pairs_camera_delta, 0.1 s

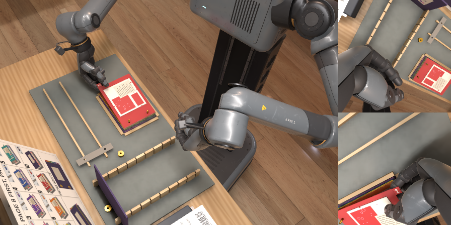R -219 -92 1274, 70 71 9, -41 30 86, 15, tips 17 31 123, 25 63 124, 6 62 124, -13 40 67. L 32 20 995, -32 -55 77, 11 -83 -54, 5, tips 17 -36 124, 24 -58 124, 6 -58 124, -14 -58 121. Camera 1091, 6 -56 -83

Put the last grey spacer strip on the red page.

R: position x=+0 y=+0 z=+1 rotation rx=+1.9 ry=-2.2 rz=+1.6 grip=-1 thumb thumb_x=+0 thumb_y=+0 thumb_z=+0 index index_x=+0 index_y=+0 index_z=+0 middle middle_x=+0 middle_y=-1 middle_z=+0 ring ring_x=+0 ring_y=+0 ring_z=+0 | L: position x=+0 y=+0 z=+0 thumb thumb_x=+1 thumb_y=-1 thumb_z=+0 index index_x=+0 index_y=+1 index_z=+0 middle middle_x=+0 middle_y=+0 middle_z=+0 ring ring_x=+0 ring_y=+0 ring_z=+0
